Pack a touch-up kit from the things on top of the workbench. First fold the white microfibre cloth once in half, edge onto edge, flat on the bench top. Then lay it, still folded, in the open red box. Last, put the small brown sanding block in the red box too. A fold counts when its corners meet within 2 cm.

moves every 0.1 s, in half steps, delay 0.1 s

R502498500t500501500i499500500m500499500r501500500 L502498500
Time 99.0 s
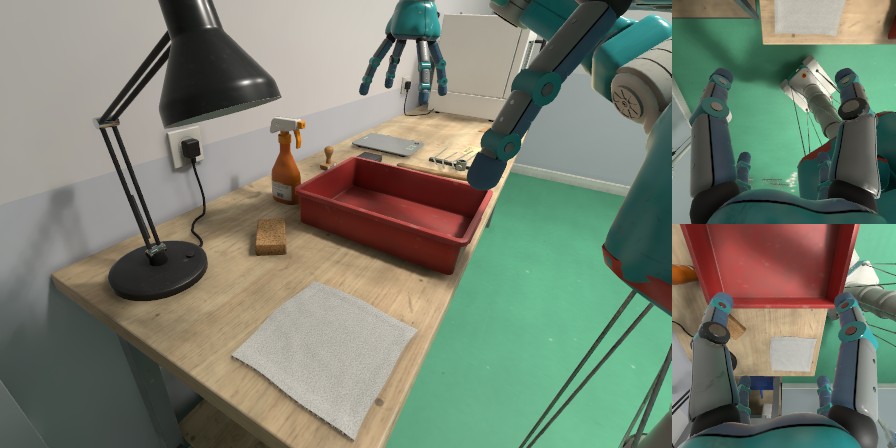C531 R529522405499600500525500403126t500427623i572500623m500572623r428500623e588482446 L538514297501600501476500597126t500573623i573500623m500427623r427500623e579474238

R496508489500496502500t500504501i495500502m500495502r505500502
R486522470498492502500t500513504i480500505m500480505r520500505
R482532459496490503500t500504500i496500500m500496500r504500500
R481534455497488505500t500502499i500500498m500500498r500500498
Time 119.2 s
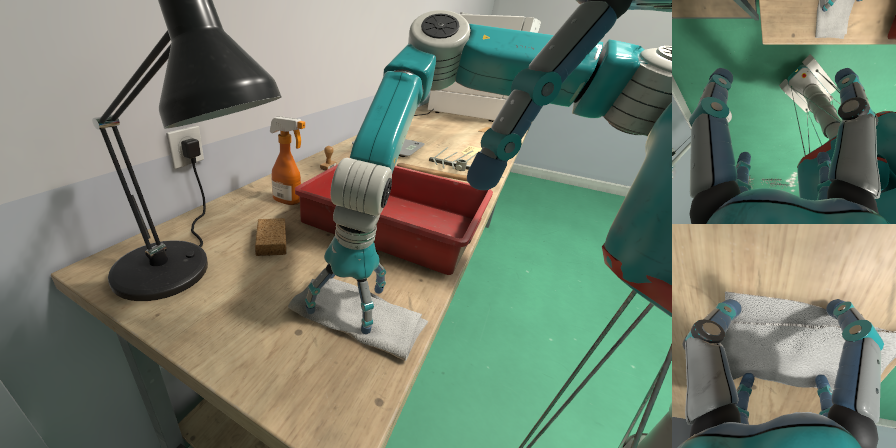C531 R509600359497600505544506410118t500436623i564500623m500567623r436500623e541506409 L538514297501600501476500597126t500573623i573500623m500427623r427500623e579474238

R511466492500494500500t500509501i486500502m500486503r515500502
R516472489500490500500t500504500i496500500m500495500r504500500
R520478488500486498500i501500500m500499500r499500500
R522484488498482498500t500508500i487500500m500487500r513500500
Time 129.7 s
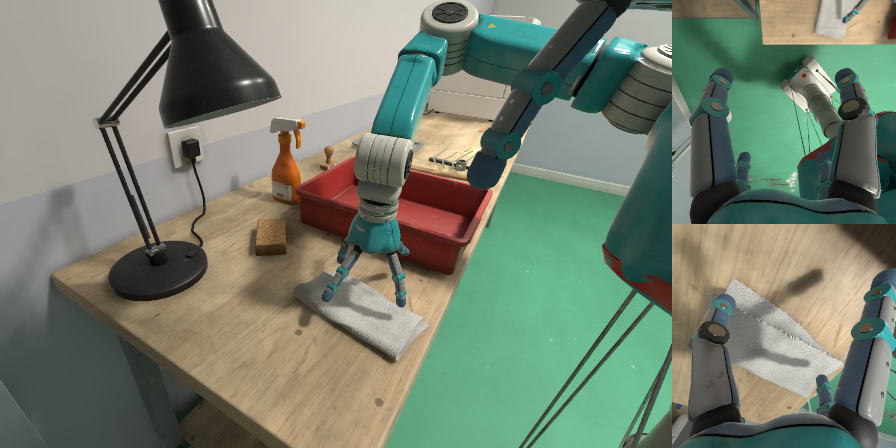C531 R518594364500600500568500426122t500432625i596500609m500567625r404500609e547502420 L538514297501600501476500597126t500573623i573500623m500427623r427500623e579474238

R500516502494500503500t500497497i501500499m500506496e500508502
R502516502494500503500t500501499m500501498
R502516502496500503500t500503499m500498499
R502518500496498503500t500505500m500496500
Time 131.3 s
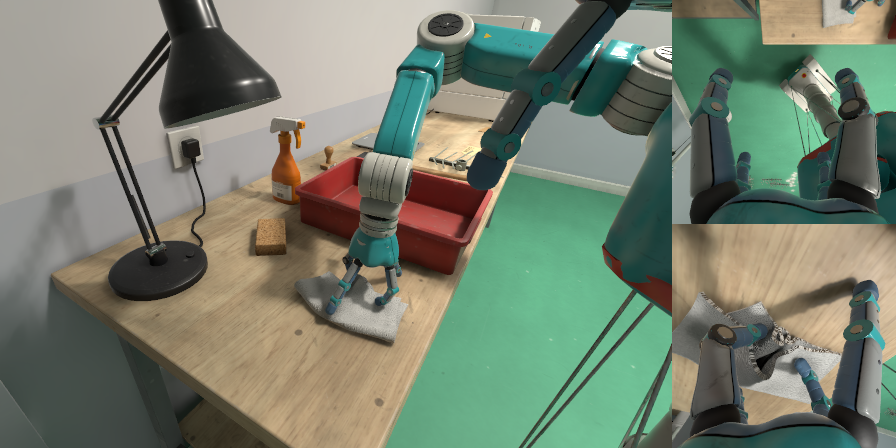C531 R519601364496600494568498427043t500469622i586500617m500526621r413500616e547506421 L538514297501600501476500597126t500573623i573500623m500427623r427500623e579474238

R500500502i503500498m500501501r501500500
Rt500500501i506500495r498500498
Ri508500494r496500498
R502502500i507500495m500501501r495500497
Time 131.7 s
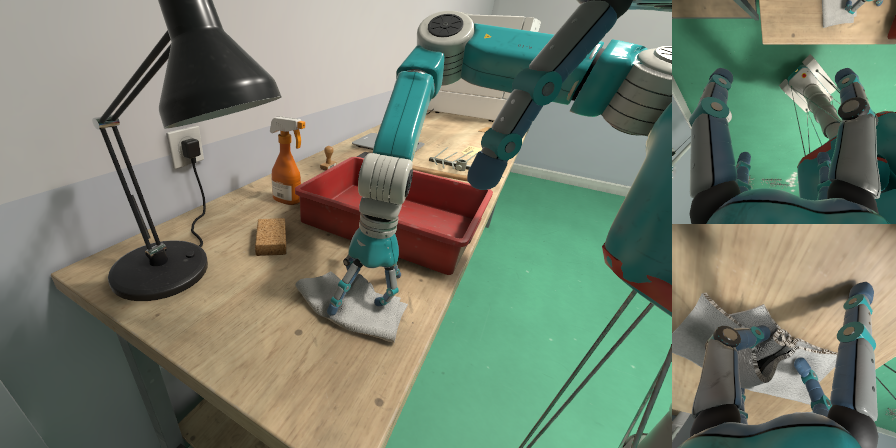C531 R518601365496600494568498427042t500471623i586500617m500526621r416500617e547506421 L539514297501600501476500597126t500573623i573500623m500427623r427500623e579474238

Ri506500495r495500497
Ri506500495r496500497
Rr495500496
hold
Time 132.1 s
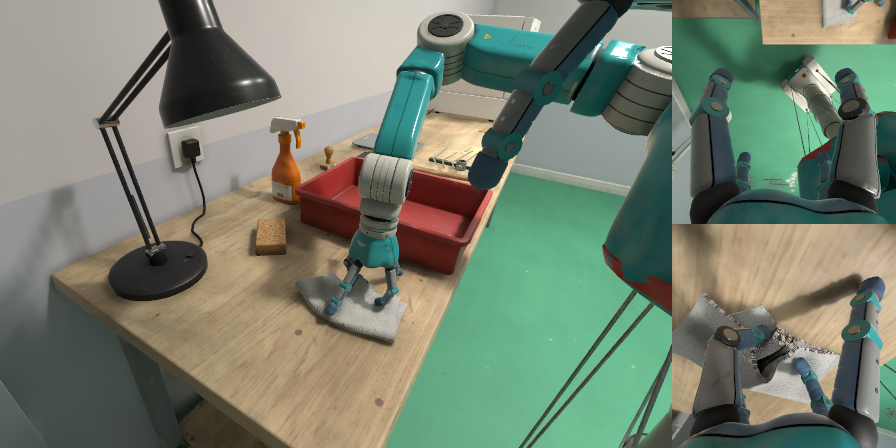C531 R519601364496600494568498427042t500471623i590500614m500526621r411500615e547506421 L539514297501600501476500597126t500573623i573500623m500427623r427500623e579474238

Rr497500497
R500502502t500498501i502500498m500503502r498500498
Rt500488502i502500498m500514503r498500498
R500502502t500473502i505500496m500529503r498500498
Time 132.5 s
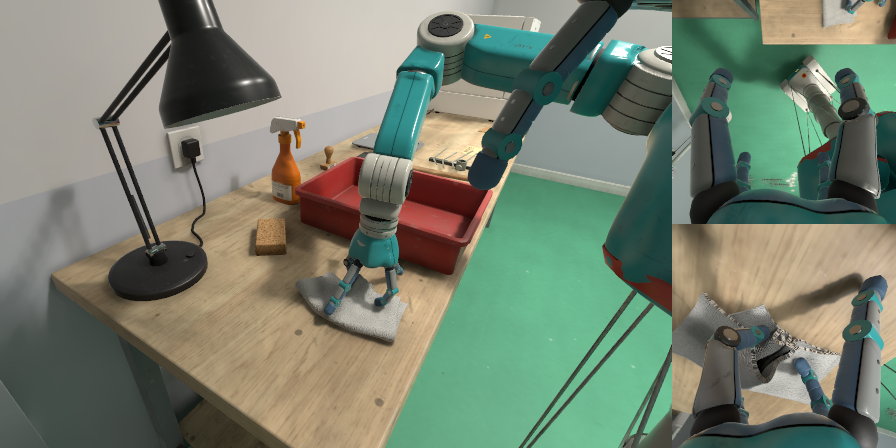C531 R518601365496600494568498427043t500470623i590500613m500527622r408500612e547506421 L539514297501600501476500597126t500573623i573500623m500427623r427500623e579474238

R500502502t500468500i506500495m500536501r496500496
R501504504t500471498i507500494m500536499
R501506504t500480496i503500497m500532496r495500496
Rt500487496m500524495
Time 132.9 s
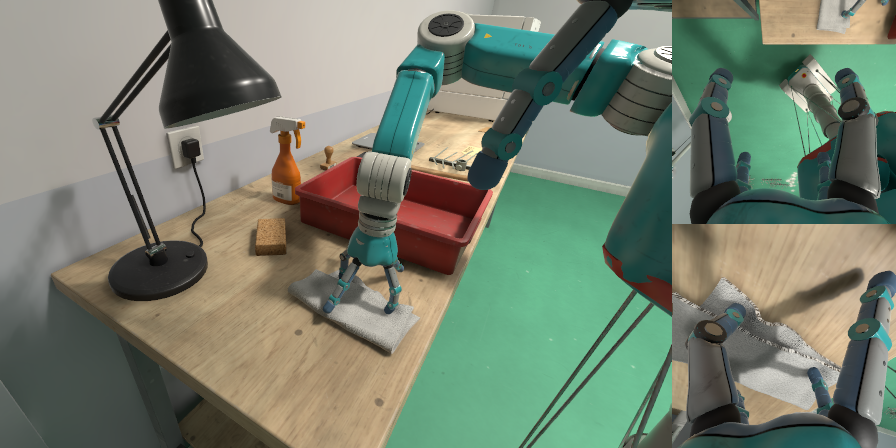C531 R518601365496600493568498427106t500437624i595500609m500557624r408500612e548506421 L539514297501600501476500597126t500573623i573500623m500427623r427500623e579474238

R502504502m500516495
Rt500497498i501500499
R500500502m500504498
Rt500501500m500501500
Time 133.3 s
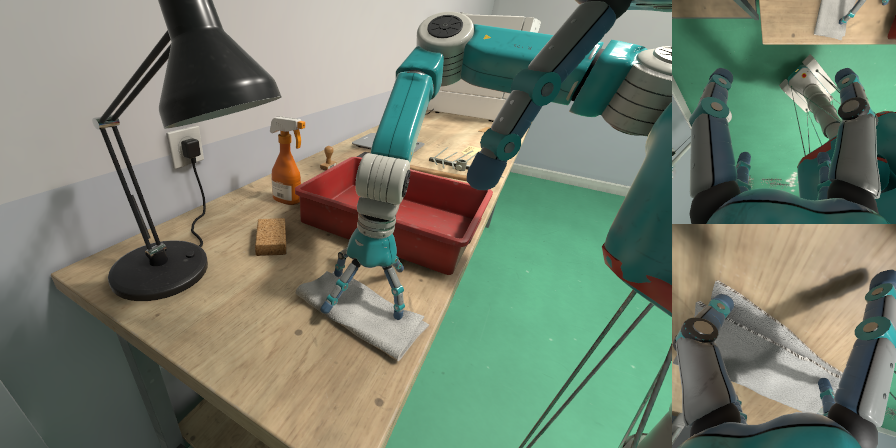C531 R518602365497600494568498427126t500429621i596500609m500574620r404500609e548506421 L538514297501600501476500597126t500573623i573500623m500427623r427500623e579474238

R500500502t500508503m500490504
R500500502t500519504i497500503m500474506r502500501
R500502502t500530504i495500504m500458505r504500503
R500504502t500538500m500445498r506500505
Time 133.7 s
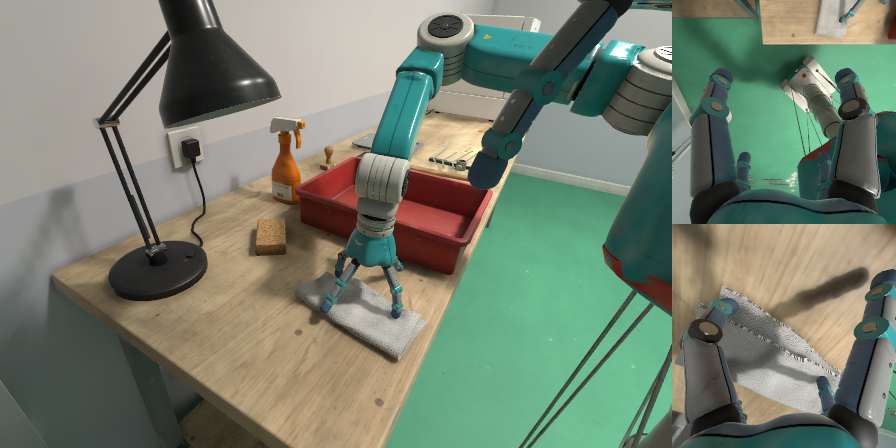C531 R517602365496600494568498427115t500437623i595500609m500566622r406500610e548506421 L539514297501600501476500597126t500573623i573500623m500427623r427500623e579474238

R499506504t500528499i495500504m500456497r505500504
R500508508t500513498i495500504m500474496r504500503
R499504506t500506497i495500504m500492496r503500502
R501500504t500501498i494500504m500504499r503500502
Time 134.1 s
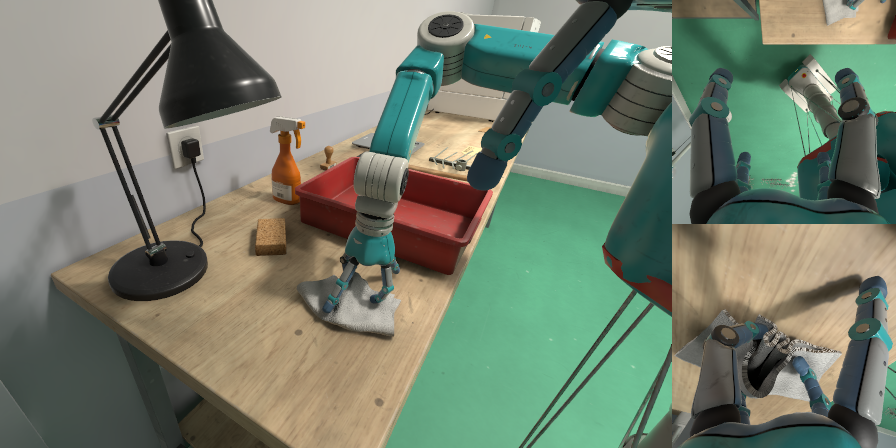C531 R517602366496600493568498427041t500469622i589500614m500523621r413500616e548506422 L538514297501600501476500597126t500573623i573500623m500427623r427500623e579474238

R501500504t500502500i494500504m500505501
R501500504t500507500i495500503m500499501
R499502504t500506501i496500502m500500502r497500498
Rt500503501i499500500m500501502r495500497
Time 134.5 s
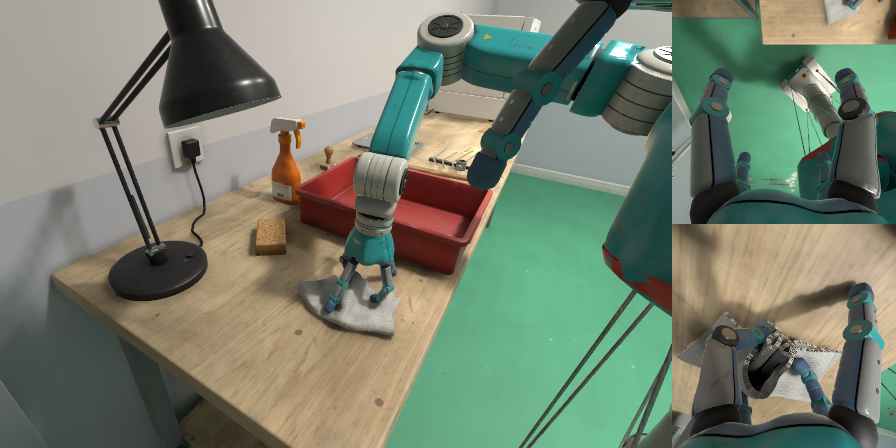C531 R517602366496600494568498427038t500473621i583500618m500525621r417500619e548506422 L538514297501600501476500597126t500573623i573500623m500427623r427500623e579474238

Ri501500499r494500496
R500502502i505500497r494500495
Ri506500496r495500496
R500502502i506500496r496500497
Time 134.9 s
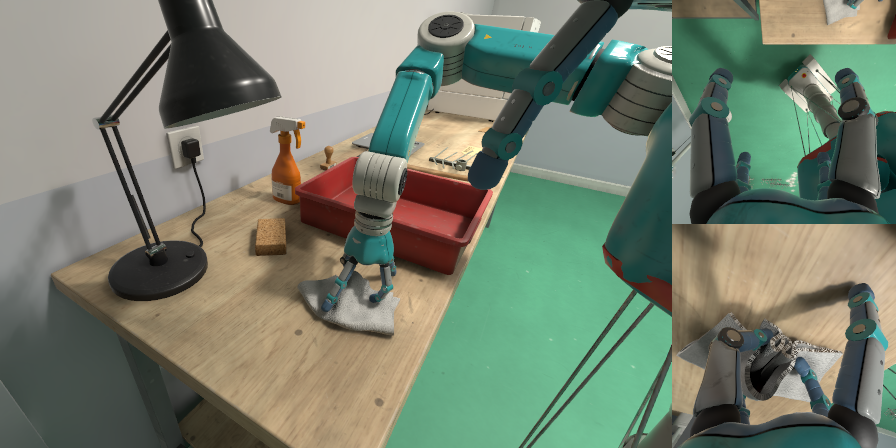C531 R517602366496600494568498427036t500475622i584500617m500525621r412500615e548506422 L539514297501600501476500597126t500573623i573500623m500427623r427500623e579474238

Ri506500496m500502502r495500496
Rt500499501i505500497r495500496
Ri504500497
Rm500502501r497500497
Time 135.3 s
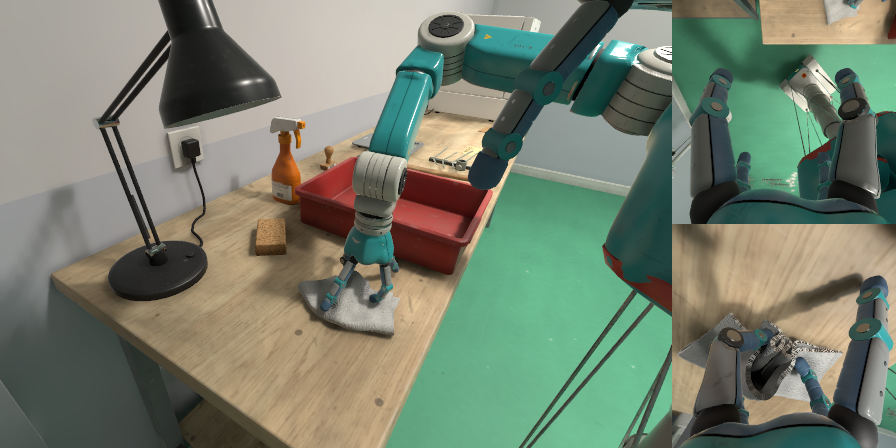C531 R517602367496600494568498427036t500475622i592500613m500525622r409500613e548506422 L539514297501600501476500597126t500573623i573500623m500427623r427500623e579474238

Ri502500498
Rt500495502i502500498m500506502r497500497
R500502502500502498500t500478505i505500496m500522505r498500498
Rt500460503m500541503r495500496
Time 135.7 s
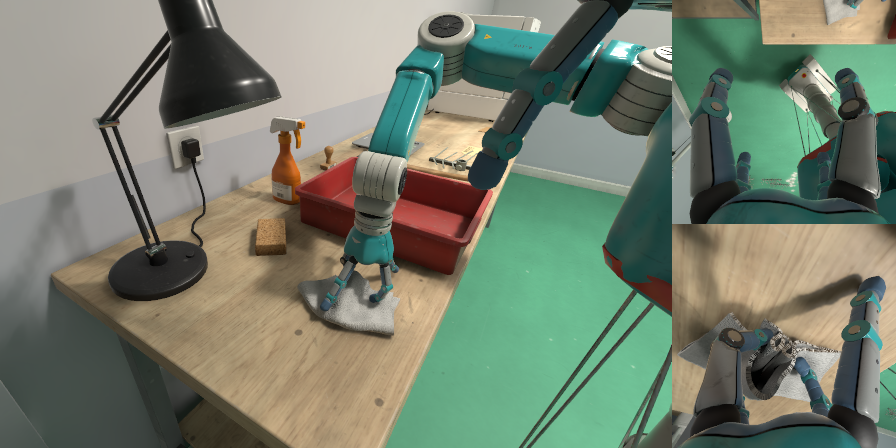C531 R517601367496600494568498427038t500475623i590500614m500526622r409500613e548506422 L539514297501600501476500597126t500573623i573500623m500427623r427500623e579474238

Rt500457500i505500495m500544501
R503510504500500500500t500462495m500542495
Rt500473491i503500497m500531491r497500497
Rt500482492i502500498m500521491
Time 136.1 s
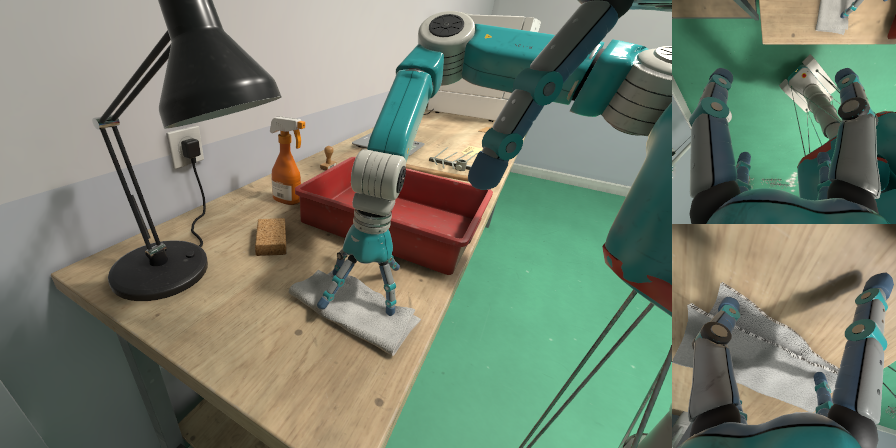C531 R516601367497600493568497426126t500429624i593500612m500571624r405500610e548506422 L539514297501600501476500597126t500573623i573500623m500427623r427500623e579474238

Rt500489494i502500498m500512493
Rt500495496m500505496r498500498
Rt500505502m500499500r498500498
R502500500t500509505i502500498m500497500
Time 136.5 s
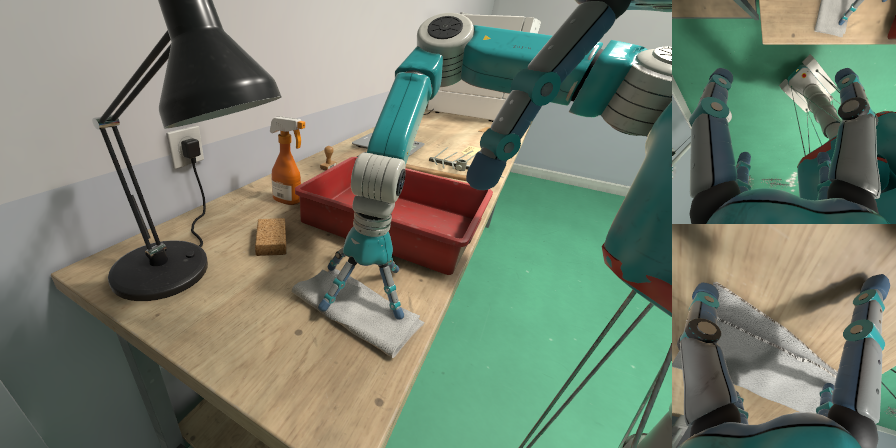C531 R516602367497600493568497426126t500416617i592500612m500584618r407500611e548507422 L538514297501600501476500597126t500573623i573500623m500427623r427500623e579474238

Rt500510506i502500498m500496501
Rt500508505i502500498m500494501r498500498
Rt500509504m500493501
R502502500t500509503i504500497m500492502r498500498
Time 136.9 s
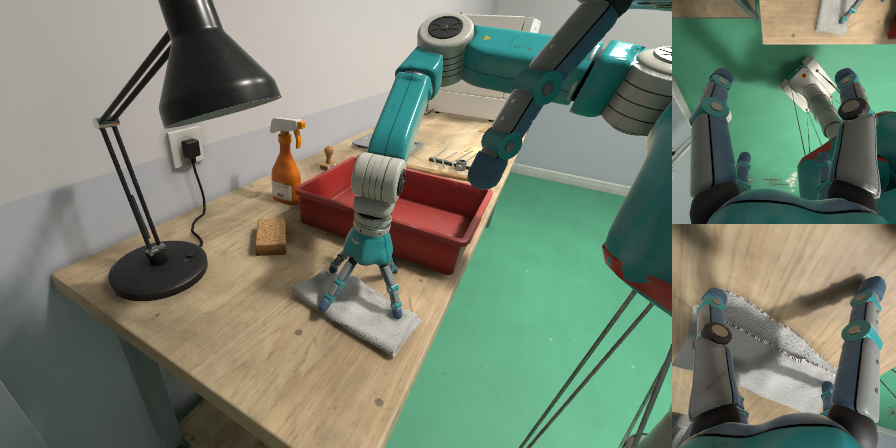C531 R516602367496600493568498426126t500422621i590500614m500580619r408500612e548507422 L539514297501600501476500597126t500573623i573500623m500427623r427500623e579474238

Rt500509503m500493503r498500498
Rt500509503m500493503r498500498
Ri503500497m500494504r498500498
Ri503500497m500493504
Rt500507502i503500497
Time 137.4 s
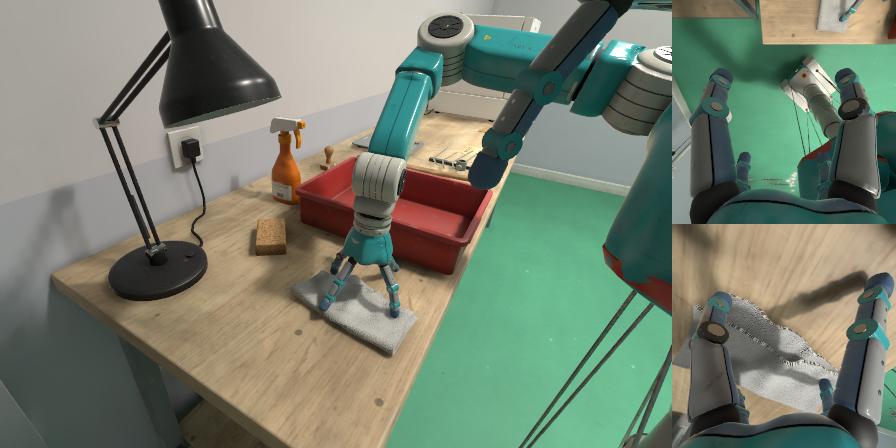C531 R516602367496600494568498426126t500427623i593500611m500575621r410500614e548506422 L539514297501600501476500597126t500573623i573500623m500427623r427500623e579474238

R500498500500500500500i502500498m500493503r496500497
R502494502500500498500t500506502m500493503
R504490501m500493503
R502482502t500501501i502500498r497500497
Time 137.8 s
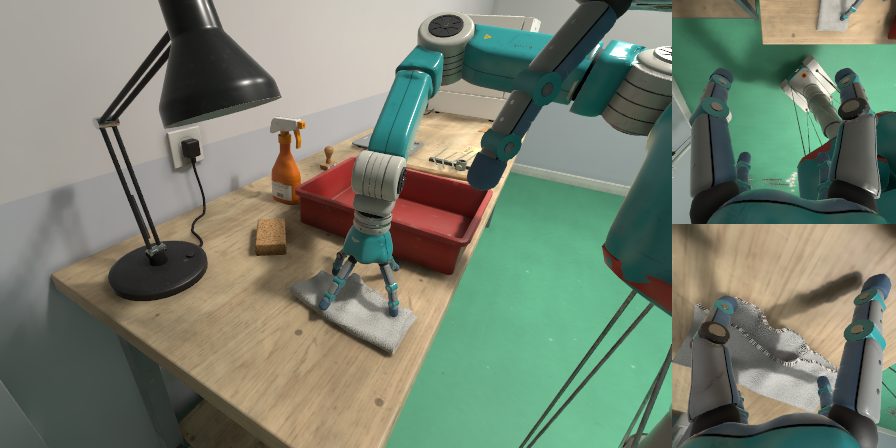C531 R516601367497600494568498426126t500432624i592500612m500572623r408500612e548506422 L538514297501600501476500597126t500573623i573500623m500427623r427500623e579474238

R500478502t500500499i504500496m500497501r497500497
R498480502500498500500t500505501i503500497m500489503r498500498
R498486502t500514502i501500499m500477504r500500499
R499492504t500501498i505500496m500501498r496500497
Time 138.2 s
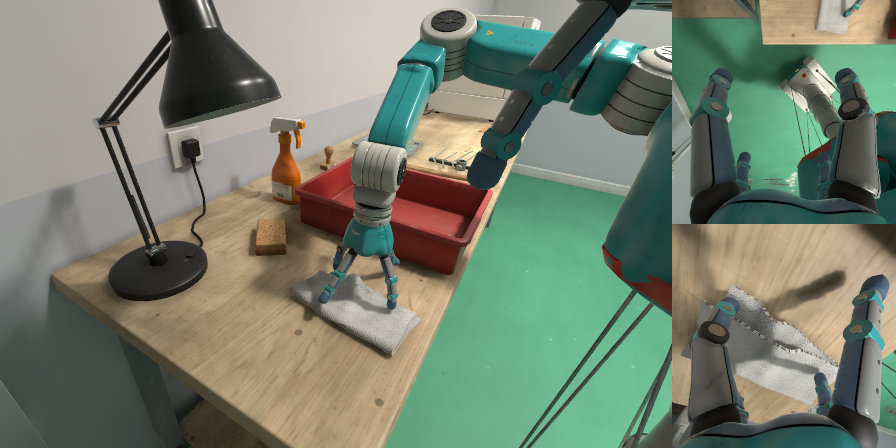C531 R516598367497600494568497427115t500435625i592500613m500564626r408500612e549504423 L538514297501600501476500597126t500573623i573500623m500427623r427500623e579474238

R497496505t500499498m500505497
R497498505t500496497m500509496
R499498504t500501499m500502498
R499498506t500504500m500498499
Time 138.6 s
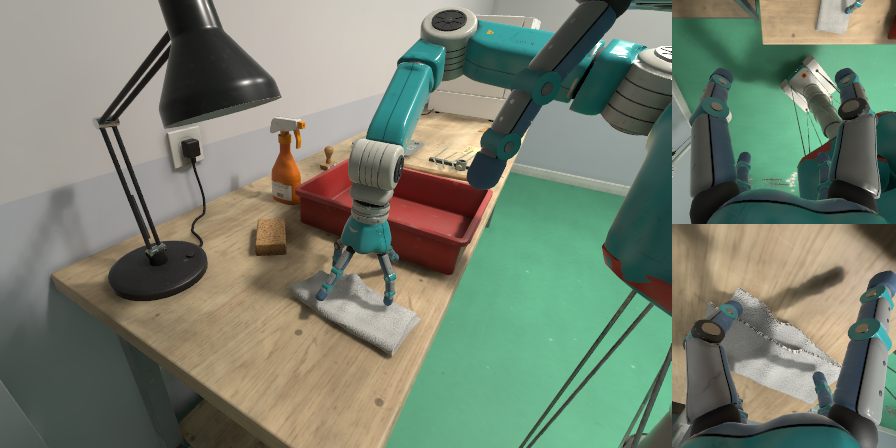C531 R515597368497600494568497427112t500437623i595500609m500563624r406500610e549504423 L538514297501600501476500597126t500573623i573500623m500427623r427500623e579474238

R497498507t500507500m500497499
R497498505t500505500m500497500
R497496505t500502500m500492500
R499496504t500501500m500495500
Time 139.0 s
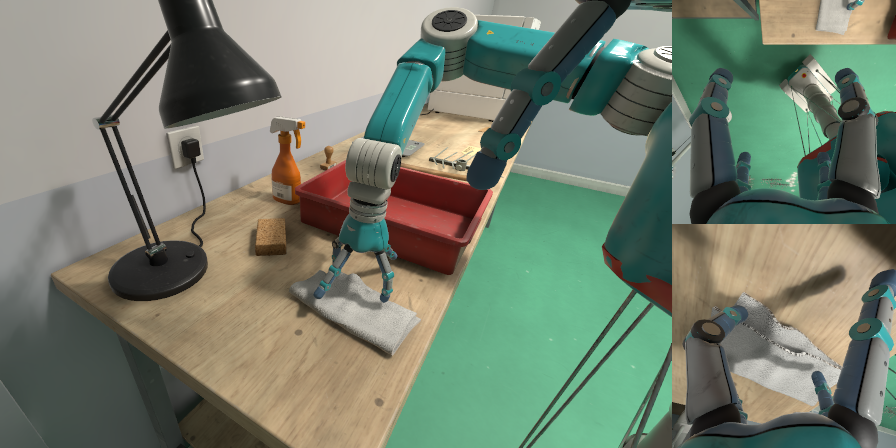C531 R514597369497600494568497427103t500444623i596500609m500560623r405500610e549504424 L538514297501600501476500597126t500573623i573500623m500427623r427500623e579474238

R499498504
Rt500502500m500496500
Rt500502500
Rt500503500
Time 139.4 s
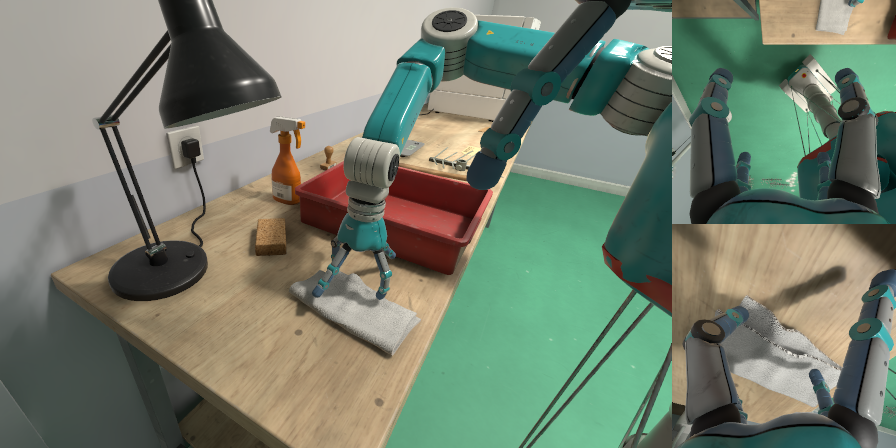C531 R514597370497600494568497427096t500445623i596500609m500554623r405500610e550504424 L538514297501600501476500597126t500573623i573500623m500427623r427500623e579474238

Rt500503500
Rt500509500i499500501m500486499r500500499
R502498500t500501500i500500499m500497500r498500498
R504504497500496502500t500498500m500503500
R506512497500494502500t500493500m500510500
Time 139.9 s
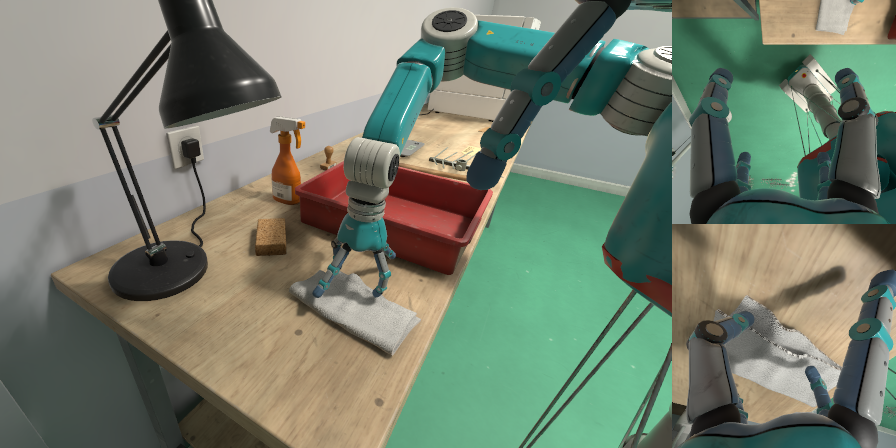C531 R514597370497600494568497427080t500451623i595500609m500545623r407500611e550504424 L538514297501600501476500597126t500573623i573500623m500427623r427500623e579474238

R506514497
R504512497i502500498r497500497
Ri502500498
Ri502500498
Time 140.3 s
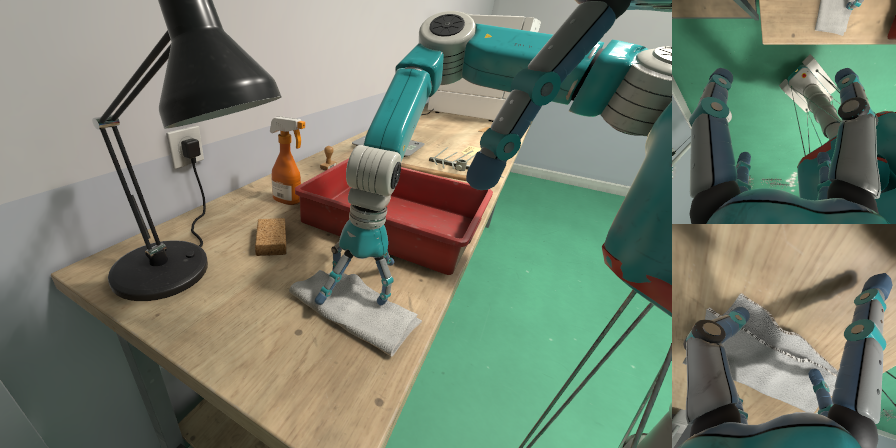C531 R514601369496600494570498429096t500445623i593500612m500554623r406500610e549506423 L538514297501600501476500597126t500573623i573500623m500427623r427500623e579474238

R502498502i502500498r498500498
Ri504500496
Rm500501500
Rm500502500
R502500500t500499500m500503500
R504500499
R504502497t500497500m500505500
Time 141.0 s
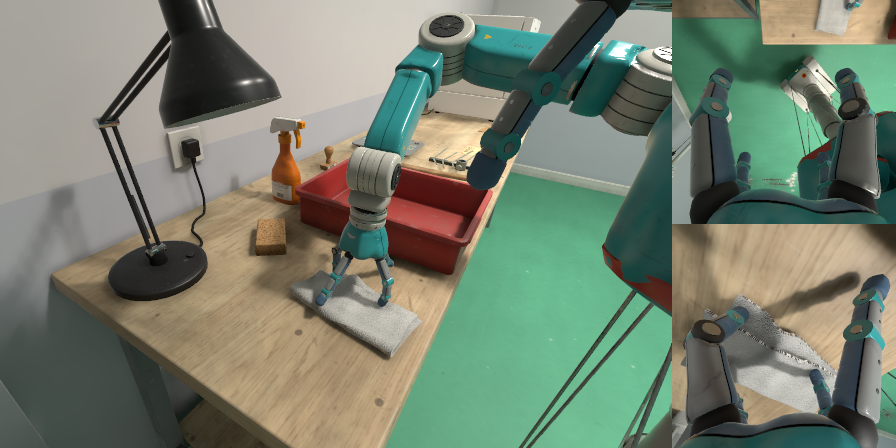C531 R515601369497600494570498429098t500444623i592500612m500555623r406500611e549506423 L538514297501600501476500597126t500573623i573500623m500427623r427500623e579474238

R504502497t500499500m500503500
R506500497500498500500t500497500m500506500
R506502499t500499500m500504500
R506502499500498502500t500495499m500507499
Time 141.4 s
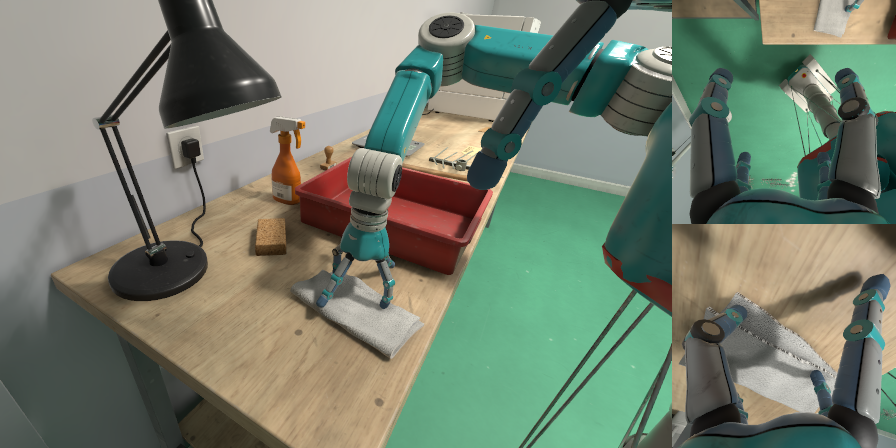C531 R515601368497600493571497429102t500442623i592500612m500558623r406500611e549506423 L538514297501600501476500597126t500573623i573500623m500427623r427500623e579474238

R506502499500496502500t500497499m500505499
R506502499t500494499m500508499
R506502499502496500500t500496500m500505500
R508502498502496500500t500494500m500509500
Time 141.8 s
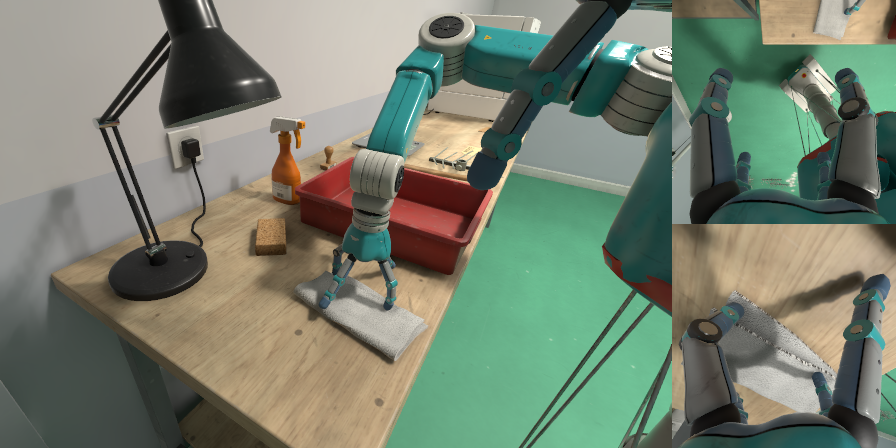C531 R516601368496600493572498430109t500439623i592500612m500561623r406500611e549507423 L538514297501600501476500597126t500573623i573500623m500427623r427500623e579474238

R508502498500496500500m500505500
R506502501500496500500t500495499m500508499
R506502501502496500500
R508502500502496502500t500495499m500508498
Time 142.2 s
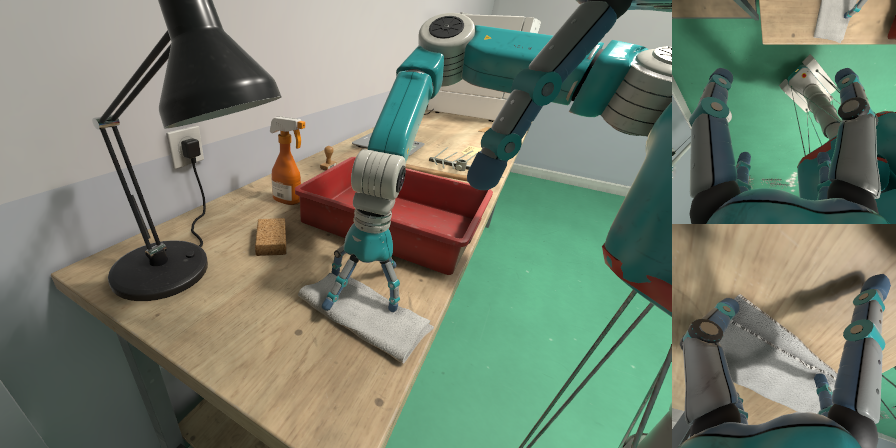C531 R517601368497600492574497432119t500434623i592500612m500566623r406500611e549507423 L538514297501600501476500597126t500573623i573500623m500427623r427500623e579474238

R508502498500496502500t500498500m500505499
R506502499500496500500t500500501m500504499r497500497
R506502499502496500500m500502500
R506500499502496502500t500500501
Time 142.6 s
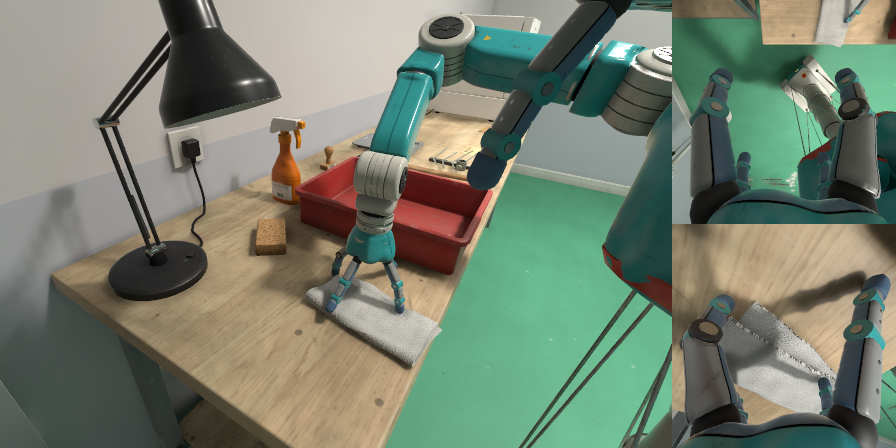C531 R518602368497600492575497434126t500430622i592500612m500574621r406500611e549507424 L538514297501600501476500597126t500573623i573500623m500427623r427500623e579474238

R506500499500496502500m500500501
R506502501500496502500t500498500
R506502501502496502500m500498502
R506502501502496502500t500498500
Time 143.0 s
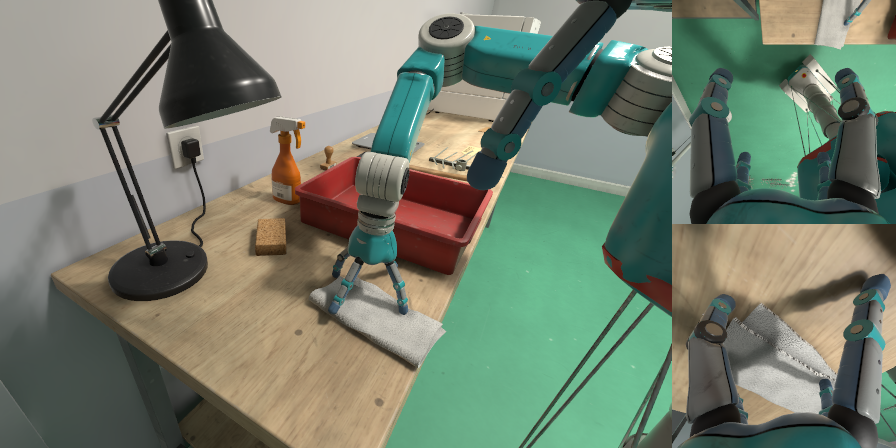C531 R518602367497600492577497436126t500429623i592500612m500577621r406500611e549507424 L538514297501600501476500597126t500573623i573500623m500427623r427500623e579474238

hold
R504502501m500495502
R504502501502498502500m500494503
Rm500494503
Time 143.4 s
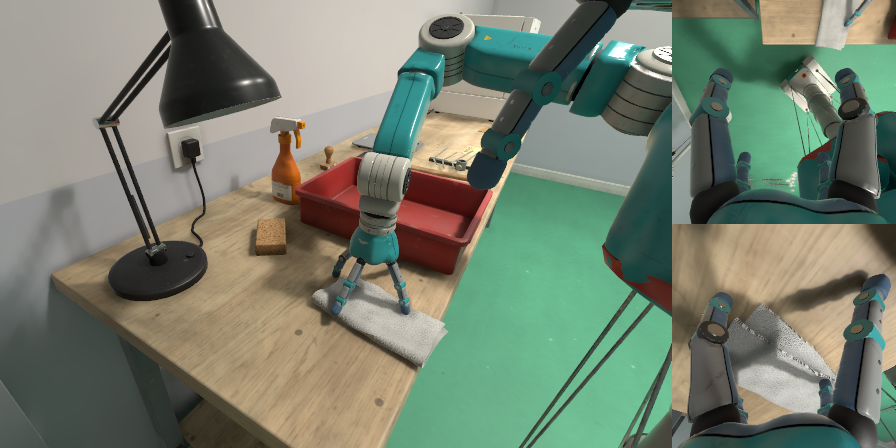C531 R519602367497600492578497438126t500427623i592500612m500577622r406500611e549507424 L538514297501600501476500597126t500573623i573500623m500427623r427500623e579474238

Rm500494503
R502498500500500500500m500493503
R502494502m500493503
R501490504m500493502
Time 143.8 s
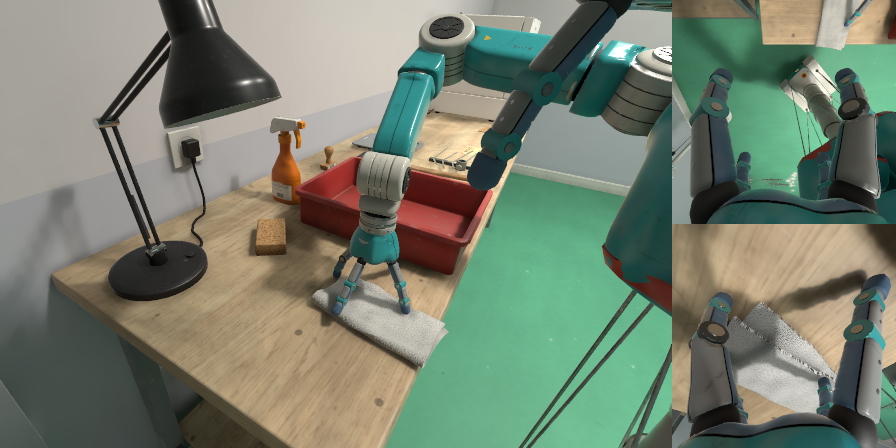C531 R519602367498600492578496438126t500427623i592500612m500575623r406500611e549507424 L538514297501600501476500597126t500573623i573500623m500427623r427500623e579474238

R500482502503498504500m500494502
R500476500t500501500m500495501
R506478497500502502500t500504501m500496501r498500498
R511484496500504500500t500515504i502500498m500481504r499500499
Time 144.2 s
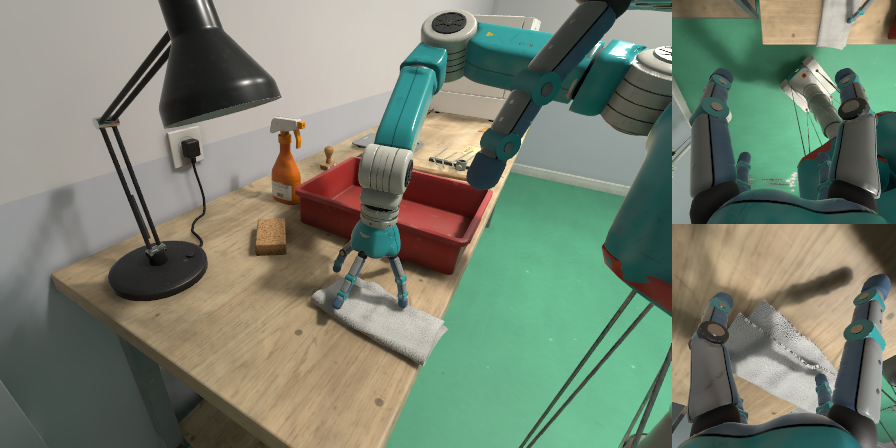C531 R519598367497600493579498438126t500428623i592500612m500568625r406500611e550505425 L538514297501600501476500597126t500573623i573500623m500427623r427500623e579474238

R513492493500506498500t500505500i504500496m500499498r497500498
R515496491500508498500t500502499m500501497
R515498491500508498500t500498498
R515496493500506500500t500502499m500501498
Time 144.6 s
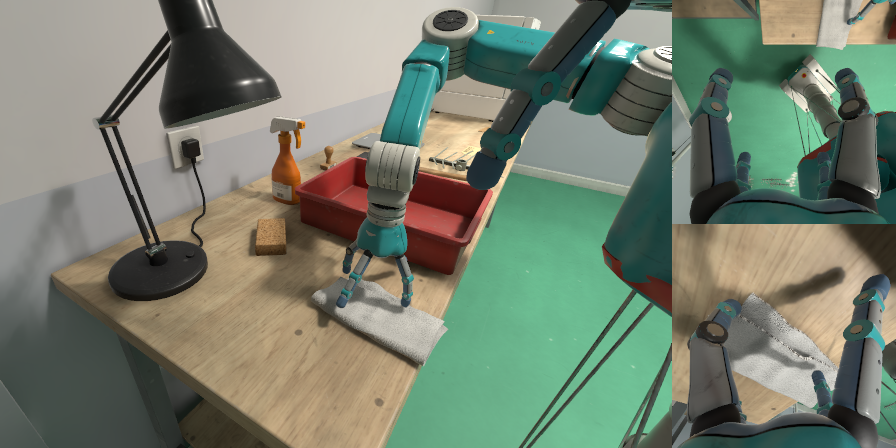C531 R522597366498600493575497434114t500435624i592500612m500563624r405500610e550504425 L538514297501600501476500597126t500573623i573500623m500427623r427500623e579474238

R515498493498506500500t500504499m500497499
R515498493498506498500t500505500m500496500
R511498496500506498500t500505500m500495500
Rt500503500
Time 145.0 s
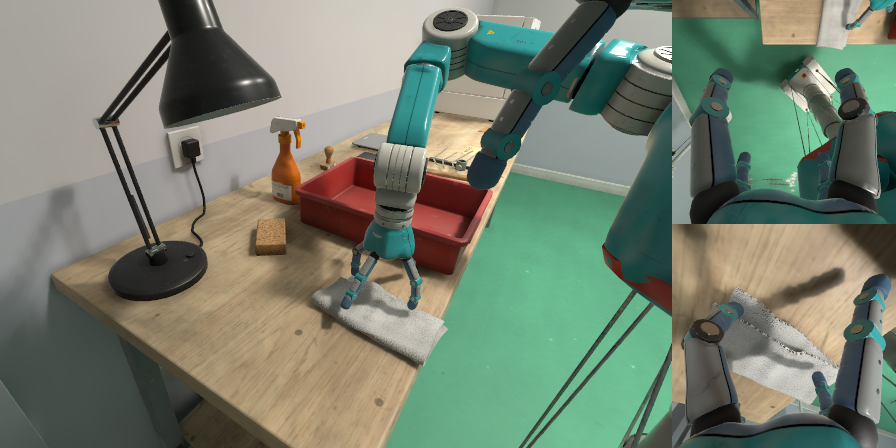C531 R525597364498600492572495431108t500439623i592500612m500561623r404500608e550504425 L538514297501600501476500597126t500573623i573500623m500427623r427500623e579474238

Rt500502500
Rt500503501i503500497m500491501r501500501
Rt500498500i505500495m500501500r499500500
R502502498i503500497m500503500
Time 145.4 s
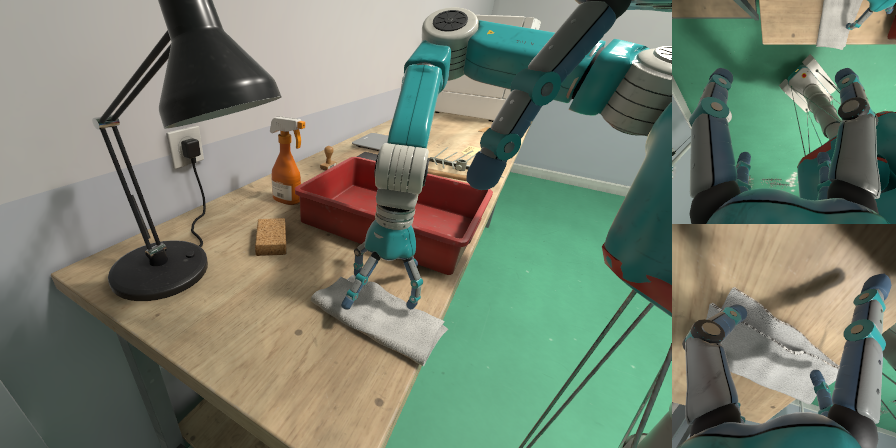C531 R525597364499600492572496430099t500443624i592500612m500555624r404500609e550504425 L538514297501600501476500597126t500573623i573500623m500427623r427500623e579474238

R503510495498500500500t500499499i505500495m500504499
R505516495t500498500i503500497m500504500
R504514497t500498500m500503500
R504508499
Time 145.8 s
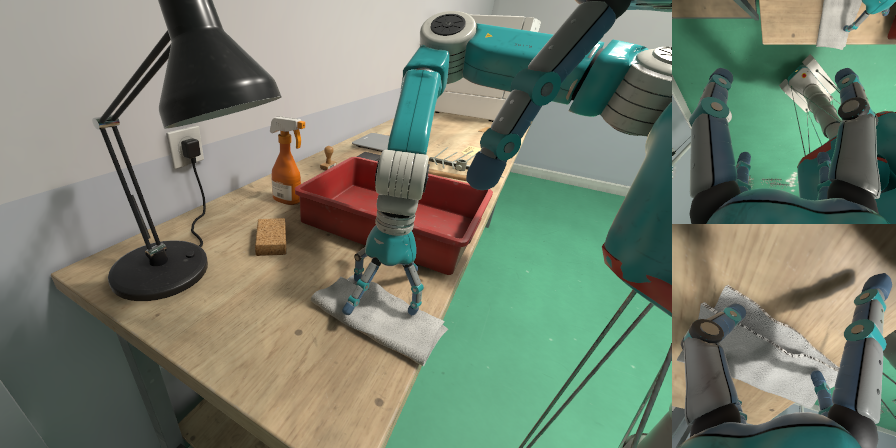C531 R526600363499600491572495430106t500440623i593500612m500559623r404500609e550506424 L538514297501600501476500597126t500573623i573500623m500427623r427500623e579474238

R502502500
Ri506500495
hold
Ri503500497
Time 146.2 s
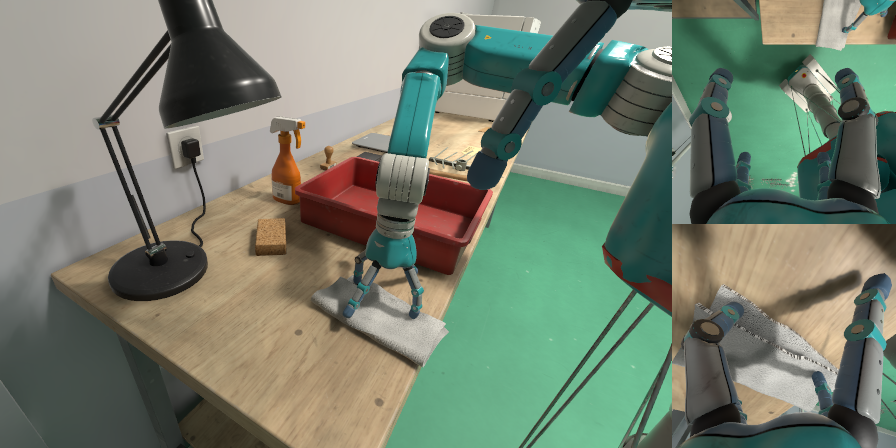C531 R526601363498600491572495430109t500439623i594500611m500561623r405500609e549507424 L538514297501600501476500597126t500573623i573500623m500427623r427500623e579474238

Ri502500498
R502500500t500499500m500501500
R502502500t500498500i503500497m500502500
R504502499m500502499
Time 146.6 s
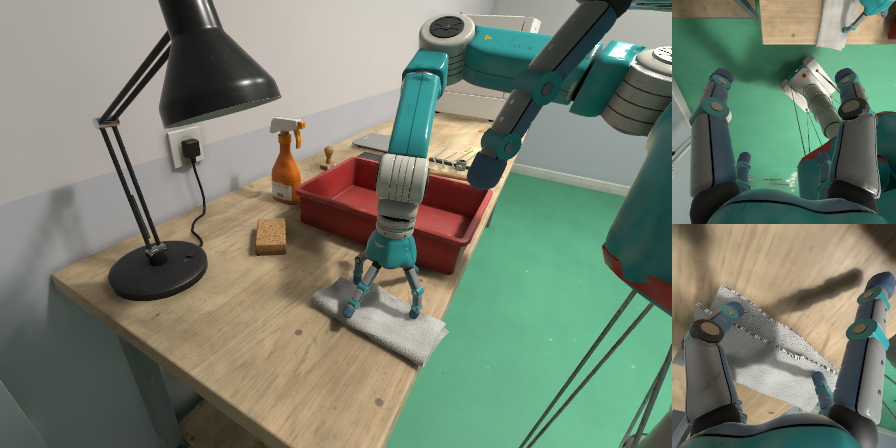C531 R526601363498600491572495430110t500438623i594500610m500561623r405500609e549507424 L538514297501600501476500597126t500573623i573500623m500427623r427500623e579474238

R504502499t500497499m500504499
R504502499500498500500m500503499
R506502499500496500500t500495500m500506500
R506502499500496500500t500497500m500503500
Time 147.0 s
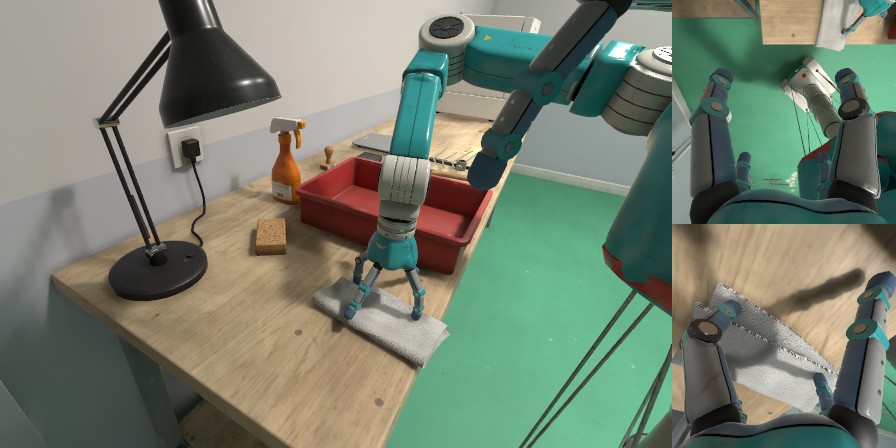C531 R526601363498600492572496431114t500436623i594500610m500564623r405500609e549507424 L538514297501600501476500597126t500573623i573500623m500427623r427500623e579474238

R506502501500496500500t500494500m500506500
R506502501500496498500t500496500m500503500
R506502501500496498500t500494499m500507499
R506504501t500496499m500504499
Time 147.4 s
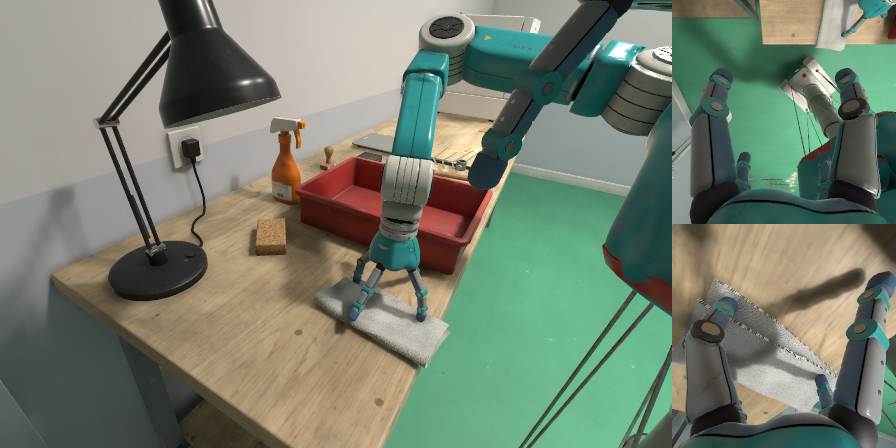C531 R527601362498600492574496433122t500432623i594500610m500568623r405500609e549507423 L539514297501600501476500597126t500573623i573500623m500427623r427500623e579474238

R506504501500496500500t500494499m500507499
R506502501t500496499m500504499
R506502501500496498500t500496500m500506499
R506502501500496498500t500498500
